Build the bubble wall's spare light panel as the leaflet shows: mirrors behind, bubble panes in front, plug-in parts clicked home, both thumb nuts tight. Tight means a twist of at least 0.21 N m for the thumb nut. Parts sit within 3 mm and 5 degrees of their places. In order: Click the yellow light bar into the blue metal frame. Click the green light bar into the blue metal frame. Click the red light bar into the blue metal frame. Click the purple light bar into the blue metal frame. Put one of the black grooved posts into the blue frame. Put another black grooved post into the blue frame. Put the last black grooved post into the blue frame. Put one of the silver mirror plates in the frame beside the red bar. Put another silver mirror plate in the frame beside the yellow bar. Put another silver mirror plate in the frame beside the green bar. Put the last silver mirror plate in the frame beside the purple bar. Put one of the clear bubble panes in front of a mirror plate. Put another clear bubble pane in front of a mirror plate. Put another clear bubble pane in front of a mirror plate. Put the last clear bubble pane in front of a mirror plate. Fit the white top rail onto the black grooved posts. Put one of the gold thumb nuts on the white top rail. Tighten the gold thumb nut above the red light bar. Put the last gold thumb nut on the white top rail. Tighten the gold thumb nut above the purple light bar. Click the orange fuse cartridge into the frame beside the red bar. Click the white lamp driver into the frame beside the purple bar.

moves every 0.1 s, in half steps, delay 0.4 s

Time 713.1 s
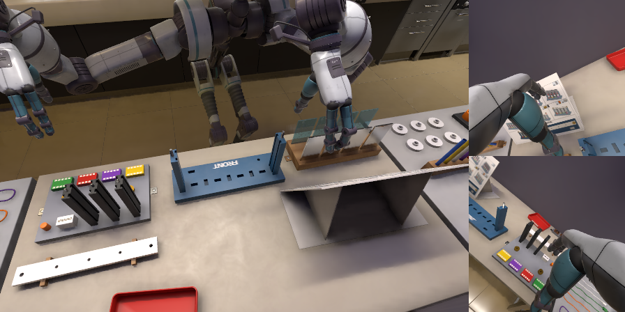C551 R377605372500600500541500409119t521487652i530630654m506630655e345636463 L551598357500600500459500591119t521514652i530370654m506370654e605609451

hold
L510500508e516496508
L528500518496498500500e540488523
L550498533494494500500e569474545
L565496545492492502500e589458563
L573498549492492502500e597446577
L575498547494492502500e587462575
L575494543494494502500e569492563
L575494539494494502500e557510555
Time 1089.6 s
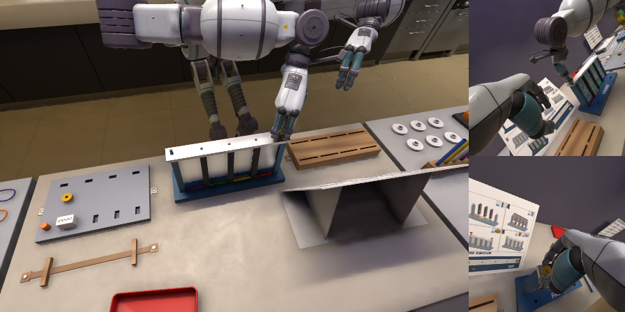C551 R538617371499600497460497408023t522535653i530579655m505578655e435561405 L587605414483589458533545583031t521468653i530417655m506416655e666592553

R502500502t500492500i500510500m501511499
Rt500495500i500506500
Rt500499500m501503500
hold
R500500500500498500500
R500500500500486500500m500499500
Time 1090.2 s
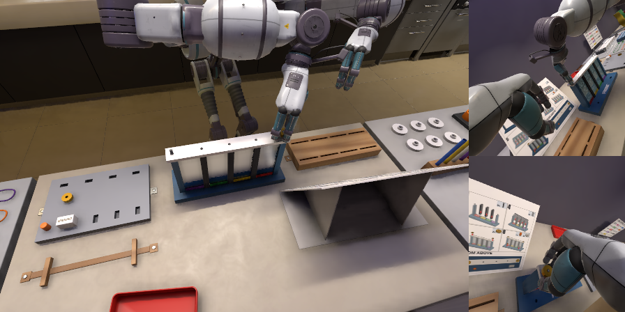C551 R539616372499600497460497408039t522528653i530587655m505588654e435561405 L587605414483589458533545583031t521468653i530417655m506416655e666592553

R500500502500472500500
R498498502500452500500e446516503
R498498502500432498500e424530503
R496500502500416498500e408540507
R496500502500406498500e402550511
R496502502502404498500e410556511
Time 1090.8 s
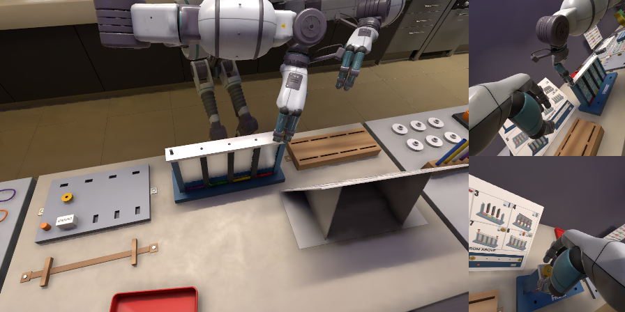C551 R539617372499600497475497403039t522528653i530588655m506588654e429562406 L587605414483589458533545583031t521468653i530417655m506416655e666592553

R498500502502408496500e426554509
R498500500502414496500e442552505
R496500500502418496500e460550501
R496500498502420496500e478548496
R496500498502422498500e494544490
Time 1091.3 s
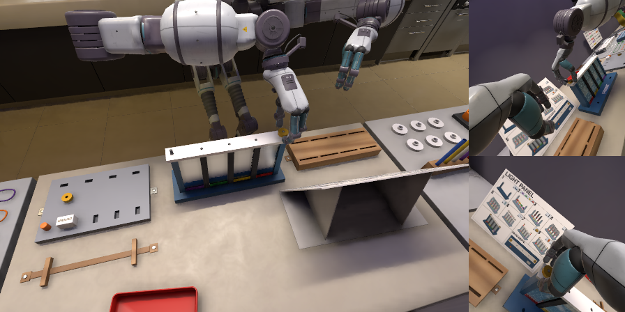C551 R538617373500600497546498411039t522528653i530588655m506588654e411571407 L587605414483589458534545583031t521468653i530417655m506416655e666593552

R496500498502424498500e512542484
R498502498502422498500e528542478
R498502498502418500500e542538475
R498498498502414500500e562530471
R500500498504408500500e582528467
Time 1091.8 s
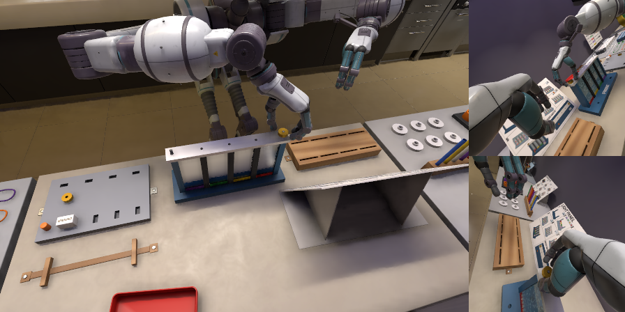C551 R537616373502600498597498476039t522528653i530588655m506588654e403585406 L587605414483589458534545583031t521468653i530417655m506416655e666592553

R500502496504408502500e596522467
R500500496502416502500e590510475
R500502498502432502500e578496483
R500502500500452504500e556484491 Le500498502
R500500502500468504500t499502500i500497500m500498500e538476497
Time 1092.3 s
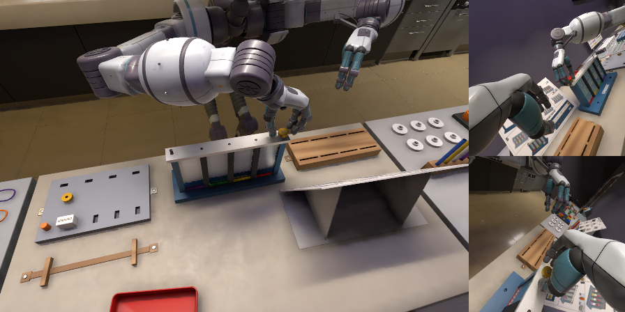C551 R537616372504600501585496553039t522528653i530588655m506588654e420594398 L587605414484589458533545583031t521468653i530417655m506416655e666592553

R498502500502482502500t499504500i500494500m500496500e522486498
R500498500m500496500
R498500500500498502500t500504500i500494500m500496500
R500500500t500503500i500494500m500496500
Rt500503500i500494500m500496500
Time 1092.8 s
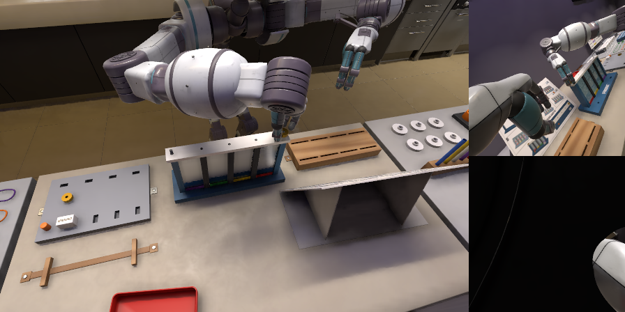C551 R536616372502600502550497587037t522529653i530586655m506587654e433591396 L587605414483589458534545583031t521468653i530417655m506416655e666591553

Rt500499500i500494500m500496500
Ri500494500m500496500
Ri500499499m500496500
R500500500500504500500m500496500
R500500500500514500500m500495500
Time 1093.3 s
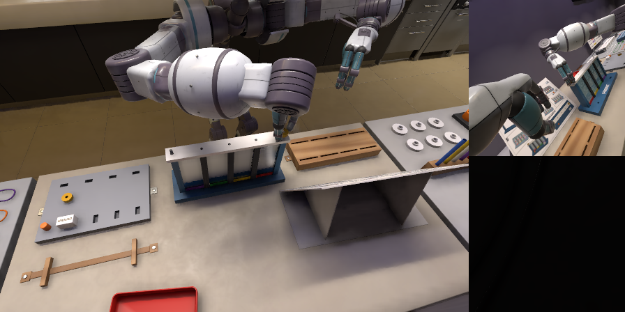C551 R536616372501600503548497588025t522533653i530577655m506580654e434591396 L587605414483589458534545583031t521468653i530417655m506416655e666591553

R500500500500526500500t500507499i499494499m500499500
R498500500500540500500t501515496i499489497m500498498
R498502500500554498500t502523494i499485495m500495496
R500502500500564498500m500494497e430498517
R500500500500570498500t503520495m500493497e428494521
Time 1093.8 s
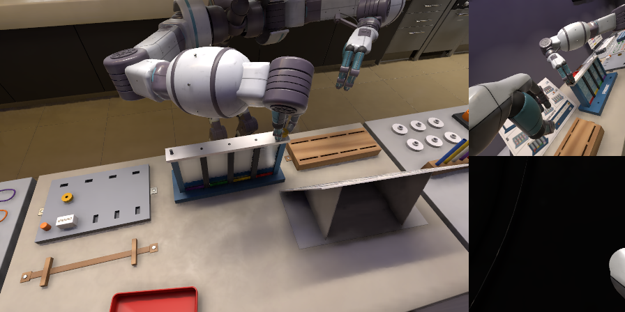C551 R537616372501600503557497582023t521532653i530575654m506576655e431590397 L587605414483589458533545583031t521468653i530417655m506416655e666591553

R502500500500574498500m501492497e428488525
R502502500498574498500t502518495i500486496
R500502500498572498500
R500500498498572498500
R500500498498574498500e462466525
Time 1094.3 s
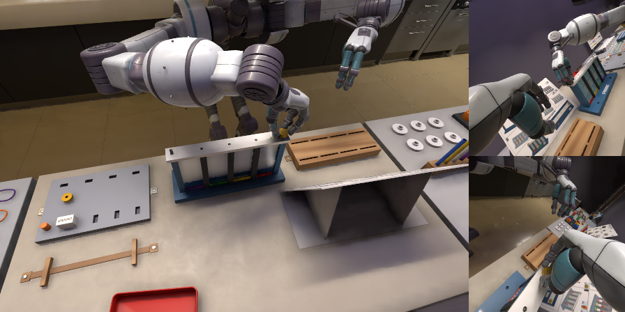C551 R537617373502600502593498536019t522536653i530573654m505577654e413588402 L587605414483589458533545583031t521468653i530417655m506416655e666592553

R500500498498574498500e472466522
R500500498498572498500e486458520 Le500506498
R500500498498572498500e500454516
R500500498498574500500e514454510
R500502500498574500500e528452506
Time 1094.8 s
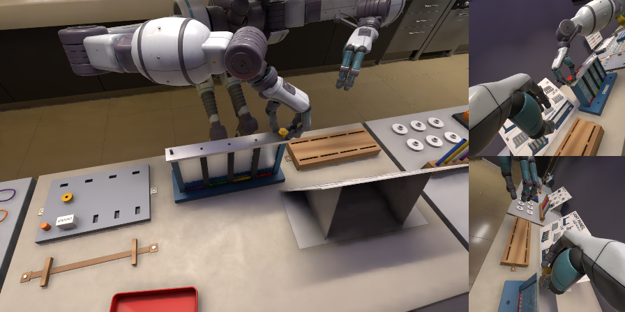C551 R538617373502600500595498469018t522536653i531572655m506577654e403578408 L587605414483589458533545583031t521468653i530417655m506416655e666591553

R500502500498574500500e540452503
R500500500500574502500e552452499
R500500500500572502500e562452497
R498502500498572502500m500490496e570454497
R498500502498574504500e578456497
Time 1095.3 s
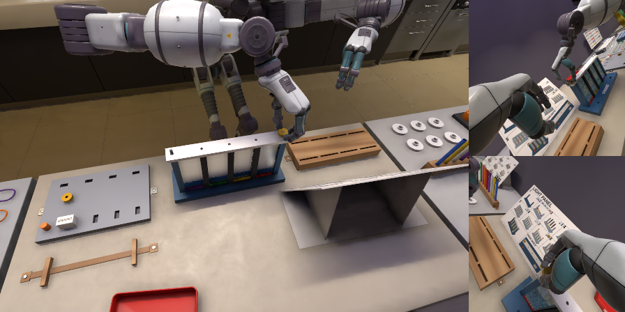C551 R539617372503600498560497420018t521537652i531572655m506578654e405568411 L587605414483589458533545583031t521468653i530417655m506416655e666592552

R498500502500570504500e580462497
R500500502500562504500e572472499
R498500502500550502500e560490493
R498500504500536502500e540524479
R500500504500524502500e528544472
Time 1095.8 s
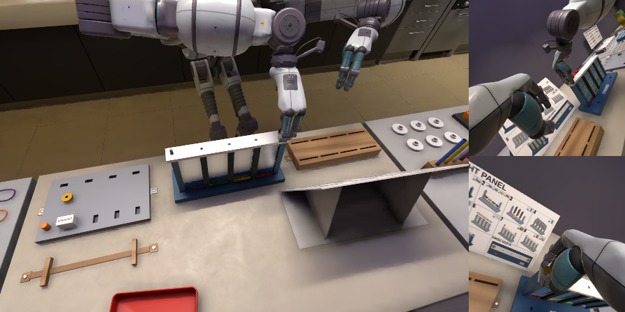C551 R539617371501600497496497400018t522537652i531572655m505578654e421557410 L587605414483589458533545583031t521468653i530417655m506416655e666592552

R500500504500514502500e518538480
R500500504e510520490
Re504506496
hold
hold
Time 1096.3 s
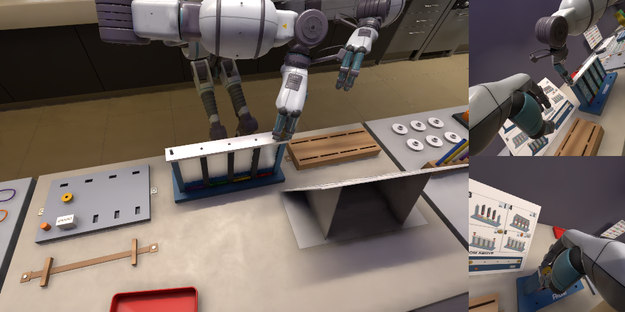C551 R539617371500600497461497408017t522537652i531572655m505578654e434559406 L587605414483589458534545583031t521468653i530417655m506416655e666592552

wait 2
Rt501510497i499492497m501494497
Rt500502500i500499500m500499500
Rt500499500i500501500m500501500
hold
Rt500499500i500500499
Rt500499500m500500499
Rt500496500i500503500m500503500
